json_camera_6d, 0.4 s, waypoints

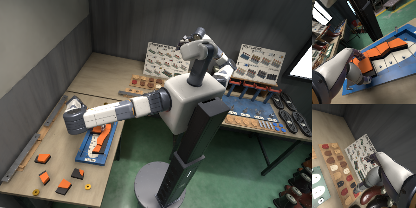R 196 -397 1482, -16 72 68, -50 -65 57, 96, tips 15 -12 123, 21 106 124, 4 106 125, -13 107 122, -28 104 102. L -384 159 1235, -7 77 64, -100 -4 -6, 60, tips 15 -9 124, 24 -85 126, 7 -83 125, -10 -43 56, -22 -41 51. Camera 1066, 16 -72 -68
{"right": {"position": [0.196, -0.397, 1.482], "rotation": [-0.853, 0.243, -0.462, -0.496, -0.653, 0.572], "gripper": 0.096, "thumb": [0.015, -0.012, 0.123], "index": [0.021, 0.106, 0.124], "middle": [0.004, 0.106, 0.125], "ring": [-0.013, 0.107, 0.122], "little": [-0.028, 0.104, 0.102]}, "left": {"position": [-0.384, 0.159, 1.235], "rotation": [0.017, 0.639, -0.769, -0.998, -0.040, -0.055], "gripper": 0.060, "thumb": [0.015, -0.009, 0.124], "index": [0.024, -0.085, 0.126], "middle": [0.007, -0.083, 0.125], "ring": [-0.010, -0.043, 0.056], "little": [-0.022, -0.041, 0.051]}}

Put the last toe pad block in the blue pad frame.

{"right": {"position": [0.196, -0.397, 1.482], "rotation": [-0.852, 0.243, -0.463, -0.497, -0.654, 0.571], "gripper": 0.096, "thumb": [0.015, -0.012, 0.123], "index": [0.021, 0.106, 0.124], "middle": [0.004, 0.106, 0.125], "ring": [-0.013, 0.107, 0.122], "little": [-0.028, 0.104, 0.102]}, "left": {"position": [-0.383, 0.161, 1.238], "rotation": [0.018, 0.625, -0.780, -0.998, -0.037, -0.053], "gripper": 0.045, "thumb": [0.017, -0.028, 0.122], "index": [0.023, -0.076, 0.125], "middle": [0.007, -0.076, 0.124], "ring": [-0.010, -0.043, 0.056], "little": [-0.021, -0.041, 0.052]}}
